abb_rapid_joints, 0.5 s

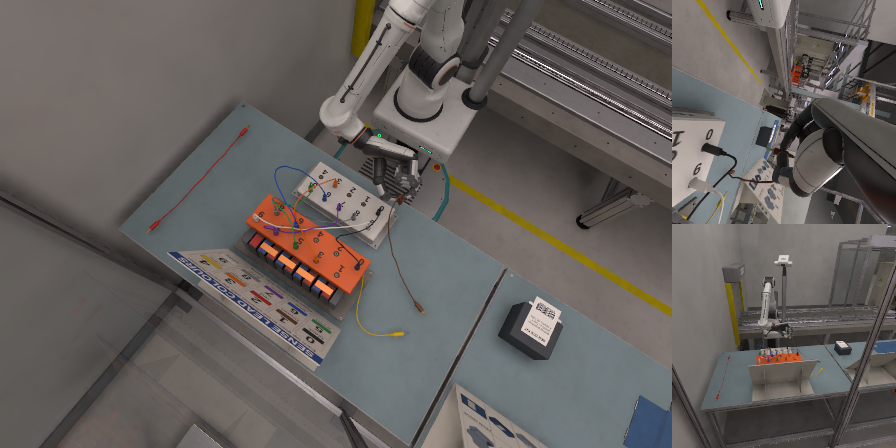R joints 19 9 136 -82 -100 -7, 461 135 170, 63 65 -42, -71 70 3, 0, tips 25 51 156, 27 78 158, 9 63 90, -14 61 80, -32 60 73. Torso joints 525. Base. Camera 943 160 1113, -32 -14 -94, -53 85 5
MoveAbsJ [19.5,8.6,135.8,-81.8,-100.4,-7.5], vmax, fine, tool0;
g_MoveTo 0.0;
Set_thumb [24.5,50.9,155.5];
Set_index [26.8,77.6,157.7];
Set_middle [8.9,63.4,89.5];
Set_ring [-14.2,60.9,79.8];
Set_little [-31.6,59.6,72.6];
Set_torso [524.8];
Set_base [0.0,0.0,0.0];

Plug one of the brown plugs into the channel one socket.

MoveAbsJ [30.0,10.0,137.5,-82.0,-98.4,-11.0], vmax, fine, tool0;
Set_thumb [25.2,58.4,152.0];
Set_index [27.9,70.3,153.7];
Set_middle [8.9,63.5,90.0];
Set_ring [-14.3,61.2,79.3];
Set_little [-30.9,59.1,72.9];
